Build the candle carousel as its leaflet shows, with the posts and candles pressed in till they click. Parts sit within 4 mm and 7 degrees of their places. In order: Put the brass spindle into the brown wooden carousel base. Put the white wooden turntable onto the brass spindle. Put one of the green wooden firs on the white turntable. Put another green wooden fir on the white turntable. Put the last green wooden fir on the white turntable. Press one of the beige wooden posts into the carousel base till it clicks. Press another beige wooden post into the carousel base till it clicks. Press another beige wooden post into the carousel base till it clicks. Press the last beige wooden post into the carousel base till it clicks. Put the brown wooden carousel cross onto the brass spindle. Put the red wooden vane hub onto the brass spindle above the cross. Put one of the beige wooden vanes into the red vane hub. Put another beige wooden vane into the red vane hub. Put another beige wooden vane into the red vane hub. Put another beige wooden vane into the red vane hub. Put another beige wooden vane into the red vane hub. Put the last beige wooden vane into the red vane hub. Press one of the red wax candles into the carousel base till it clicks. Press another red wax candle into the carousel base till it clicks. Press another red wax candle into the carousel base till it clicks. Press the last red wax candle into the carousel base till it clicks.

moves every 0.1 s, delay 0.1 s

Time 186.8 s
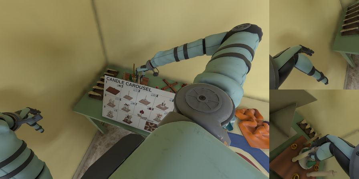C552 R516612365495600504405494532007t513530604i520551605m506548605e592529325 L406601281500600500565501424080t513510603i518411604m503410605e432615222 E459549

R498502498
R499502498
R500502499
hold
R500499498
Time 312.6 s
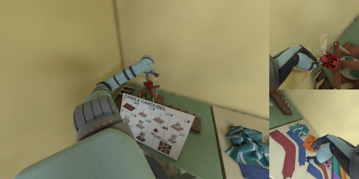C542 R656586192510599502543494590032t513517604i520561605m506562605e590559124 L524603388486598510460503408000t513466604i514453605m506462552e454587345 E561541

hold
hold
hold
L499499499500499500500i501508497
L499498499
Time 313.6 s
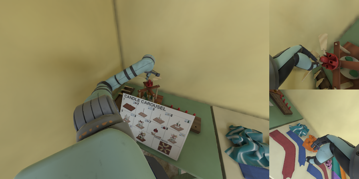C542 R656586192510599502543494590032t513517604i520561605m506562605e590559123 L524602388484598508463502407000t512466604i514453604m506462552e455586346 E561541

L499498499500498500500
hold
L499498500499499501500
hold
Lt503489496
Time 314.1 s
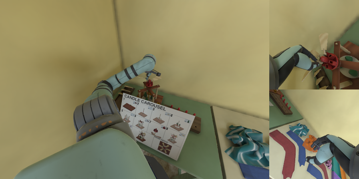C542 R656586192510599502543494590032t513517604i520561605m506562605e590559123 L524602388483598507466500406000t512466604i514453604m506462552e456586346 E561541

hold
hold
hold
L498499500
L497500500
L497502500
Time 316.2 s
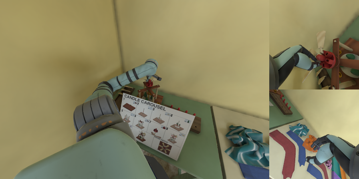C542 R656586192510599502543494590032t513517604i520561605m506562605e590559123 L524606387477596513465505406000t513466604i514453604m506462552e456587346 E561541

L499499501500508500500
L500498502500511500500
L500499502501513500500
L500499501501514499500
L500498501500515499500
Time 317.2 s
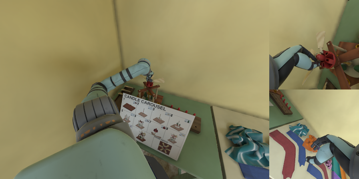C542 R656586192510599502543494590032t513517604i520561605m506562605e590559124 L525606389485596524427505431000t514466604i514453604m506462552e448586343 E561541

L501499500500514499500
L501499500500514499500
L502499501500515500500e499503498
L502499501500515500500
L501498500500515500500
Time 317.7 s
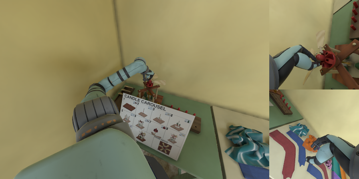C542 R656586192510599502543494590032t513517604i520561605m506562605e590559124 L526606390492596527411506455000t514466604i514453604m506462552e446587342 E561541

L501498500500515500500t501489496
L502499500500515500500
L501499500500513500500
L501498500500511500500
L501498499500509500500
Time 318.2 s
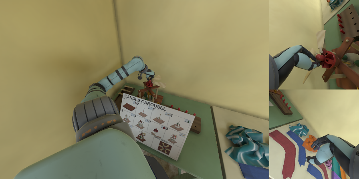C542 R656586192510599502543494590032t513517604i520561605m506562605e590559124 L528606390500596528402505481000t514466604i514453604m506462552e446586342 E561541

L500499499500506500500
L499499499500503500500
hold
hold
hold
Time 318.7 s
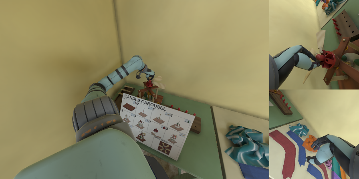C542 R656586192510599502543494590032t513517604i520561605m506562605e590559123 L528606390502596528401505491000t514466604i514453604m506462552e446586342 E561541

hold
Lt501494498i500505498
Lt500501500i500501500
Li500499500
Lt500502500i500499500
Lt500502500i500498500
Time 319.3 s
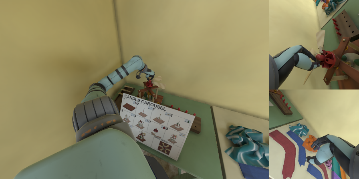C542 R656586192510599502543494590032t513517604i520561605m506562605e590559123 L528606390502596528401505491000t513467604i514452605m506462552e446586342 E561541

Lt500502500i500497500
Li500498500
Lt500504500m500501504
Li499499500m500501505
hold
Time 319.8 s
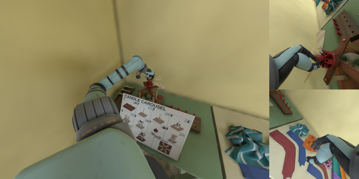C542 R656586192510599502543494590032t513517604i520561605m506562605e590559123 L528606390502596528401505491002t513470604i514449605m506463553e446586342 E561541

Lm500500503
hold
Lt500501500m499500502
hold
Lm500500502
L499494500m500500502
L499487499m500500502
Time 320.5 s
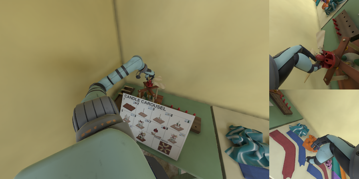C542 R656586192510599502543494590032t513517604i520561605m506562605e590559123 L528606390502596528401505491005t513474604i513448605m505464560e446586342 E561541

L499481499m500500502e501492504
L498478499
L498482499
L499491499
hold
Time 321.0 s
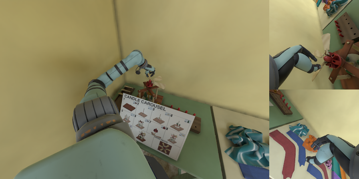C542 R656586192510599502543494590032t513517604i520561605m506562605e590559124 L528598390502596528401505491005t513474604i513448605m505464562e446582344 E561541

hold
L499498500
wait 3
L489495505499497500500
L477492510498493500500
L467497514497488500500
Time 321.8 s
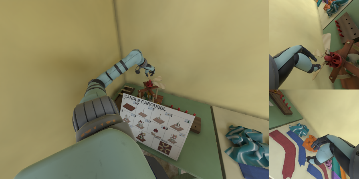C542 R656586192510599502543494590032t513517604i520561605m506562605e590559124 L526597391502596528401505489005t513474604i513448605m505464562e445581344 E561541

L460504516496485500500
L458512517495483499500e484509487
L460520516495482499500
L462527514495481499500
L464531510496481499500
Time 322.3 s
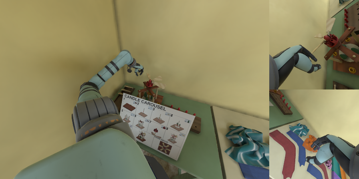C542 R656586192510599502543494590032t513517604i520561605m506562605e590559124 L508600399497598520407505465005t513474604i513448605m505464562e436583338 E561541

L467535507496482499500
L469538506496482498500
L473540505496481498500e498523482
L476542502496481498500e501524482
L480544500496482498500e503524481
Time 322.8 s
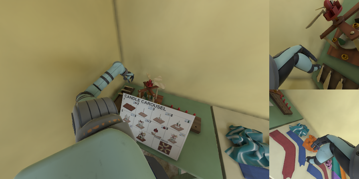C542 R656586192510599502543494590032t513517604i520561605m506562605e590559124 L489622404496600509427503431005t513474604i513448605m505464562e432593328 E561541

L484545498497482497500
L488541497498484497500
L490535496498486497500
L492527497498490498500
L495518497499494499500
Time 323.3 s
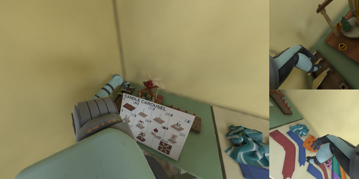C542 R656586192510599502543494590032t513517604i520561605m506562605e590559124 L481645403500600501453501412005t513474604i513448605m505464562e435605319 E561541

L498508498500497500500
hold
hold
hold
L499499500
hold
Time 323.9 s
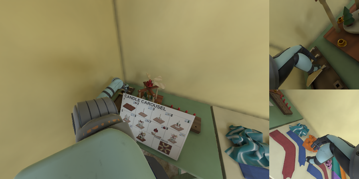C542 R656586192510599502543494590032t513517604i520561605m506562605e590559124 L480650403500600501458501409005t513474604i513448605m505464562e436607317 E561541

hold
hold
L499505499
L499512499
L499517499
L498518499t500498500i500501500
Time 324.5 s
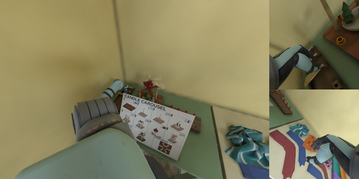C542 R656586192510599502543494590032t513517604i520561605m506562605e590559124 L479654403500600501458501409005t513474604i513448605m505464562e437608317 E561541

L498515499t499495500i500503500
L499511499
Lt500496500i500503500
L499500499t500496500i500503500
Lt500496500i500503500
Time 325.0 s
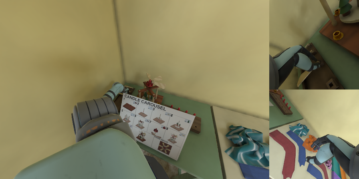C542 R656586192510599502543494590032t513517604i520561605m506562605e590559124 L479661402500600501458501409000t512469604i513451605m505464562e438610316 E561541

Lt500495500
Lt500498499
Lt501494497i501507497m500500499
Lt501490495i502512495m500500497
Lt501489496
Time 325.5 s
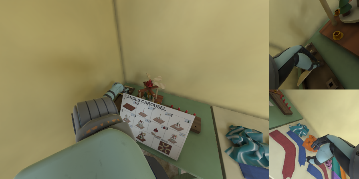C542 R656586192510599502543494590032t513517604i520561605m506562605e590559124 L479661402500600501458501409000t513466604i514453605m505464561e438610316 E561541

Lm500500497
L499496499m500500497
L499494500
L499492500m500500497
L500491499
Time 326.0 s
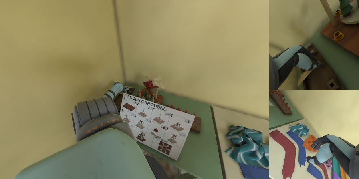C542 R656586192510599502543494590032t513517604i520561605m506562605e590559124 L479660402500600501458501409000t512466604i514453605m506463557e438610316 E561541

L500490499
L499489500m500500498
L499490500
L499491500
Lt502490496m500499499
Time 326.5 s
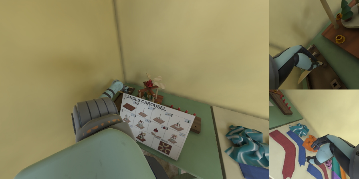C542 R656586192510599502543494590032t513517604i520561605m506562605e590559124 L479655402500600501458501409000t512466604i514453605m506463554e437608316 E561541

hold
L500498499
hold
hold
L499492500
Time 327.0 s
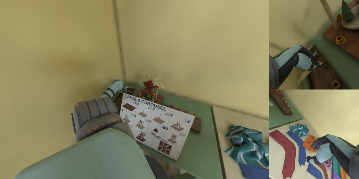C542 R656586192510599502543494590032t513517604i520561605m506562605e590559124 L479654402500600501458501409000t513466604i514453605m506462553e436608316 E561541

L499485500
L500478500e497496502
L501472499
L506464496501500501500
L512457493503500502500
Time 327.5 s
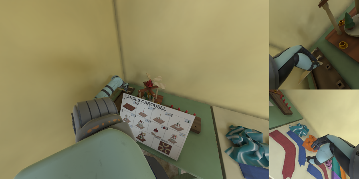C542 R656586192510599502543494590032t513517604i520561605m506562605e590559124 L480644402500600501458501409000t513466604i514453605m506462553e434606318 E561541

L520454492503500502500
L526454491503500502500
L530456490503501503500
L533459489503501503500e511489521
L535461489503500503500
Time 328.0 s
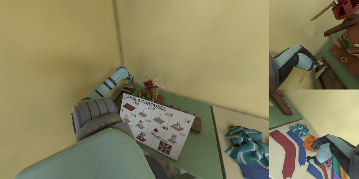C542 R656586192510599502543494590032t513517604i520561605m506562605e590559124 L493620398495600508457505410000t513466604i514453605m506462553e433599324 E561541

L536462489503500502500
L538465488502500502500
L539471487502500502500
L537478486
L533485486
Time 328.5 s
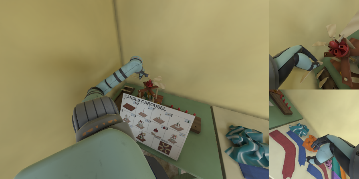C542 R656586192510599502543494590032t513517604i520561605m506562605e590559124 L512603392491599513457507410000t513466604i514453605m506462553e444590338 E561541

L524492488
L516496491
L507498495
hold
hold
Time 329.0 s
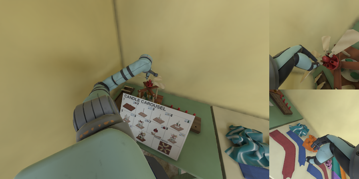C542 R656586192510599502543494590032t513517604i520561605m506562605e590559123 L524599387491599513457508410000t513466604i514453605m506462553e451586344 E561541

L499499500
hold
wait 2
L499499500
L500499501
L500500502
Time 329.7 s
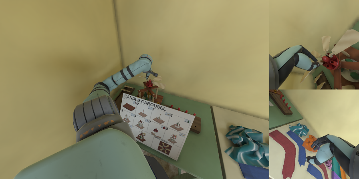C542 R656586192510599502543494590032t513517604i520561605m506562605e590559124 L524600387491599513457508410000t513466604i514453605m506462553e451587344 E561541

L500500502
L500501501501500500500
L499503500
L499504499e501506497
L499504499e502506497
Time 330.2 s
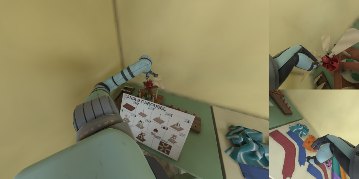C542 R656586192510599502543494590032t513517604i520561605m506562605e590559123 L524601388491599513457508410000t513466604i514453605m506462553e452587344 E561541

L498503500
L498503500
hold
hold
hold
L499501499500499501500
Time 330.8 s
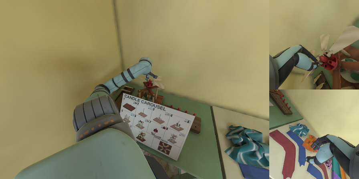C542 R656586192510599502543494590032t513517604i520561605m506562605e590559124 L524603388491599513457508410000t513466604i514453605m506462553e452590343 E561541

L499503498500498502500
L499503498500497502500
L499503498500497502500
L499503498500498502500
L499502499
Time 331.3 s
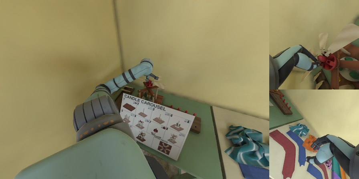C542 R656586192510599502543494590032t513517604i520561605m506562605e590559124 L524605387487598513460507409000t513466604i514453605m506462553e453590343 E561541

L500500500501503500500
L500499501501507500500
L499499501500510500500
L499499501500513500500
L500499501500515500500
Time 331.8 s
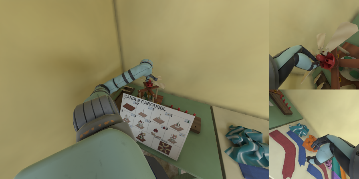C542 R656586192510599502543494590032t513517604i520561605m506562605e590559124 L524606388487598515454507411000t513466604i514453605m506462553e451590343 E561541

L501499502500515500500
L501499502500515500500
L500498501500515500500
L500498501500515500500
L500499501500514499500
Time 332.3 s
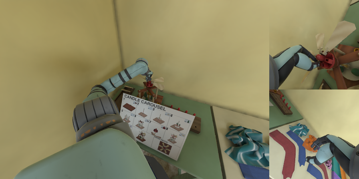C542 R656586192510599502543494590032t513517604i520561605m506562605e590559124 L525606389491598518429506430000t513466604i514453605m506462553e448589341 E561541

L500499501500514499500e499504497
L501499501500515500500
L501499501500515500500
L501498501500515500500
L501499500500515500500
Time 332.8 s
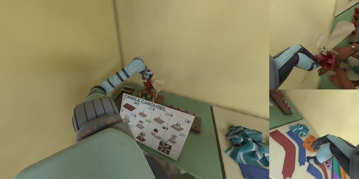C542 R656586192510599502543494590032t513517604i520561605m506562605e590559124 L526606389496598519414507450000t513466604i514453605m506462553e447590340 E561541

L502499500500515500500
L501499500500515500500
L501499500500514500500
L501499500500513500500e506502502
L501498500500512500500
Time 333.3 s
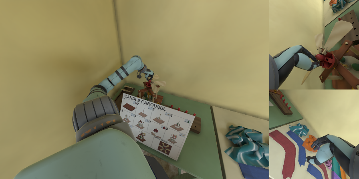C542 R656586192510599502543494590032t513517604i520561605m506562605e590559124 L527607390502598520402506479000t513466604i514453605m506462553e447589341 E561541

L501498499500509500500
L500499499500506500500
hold
L499498500500501500500
hold
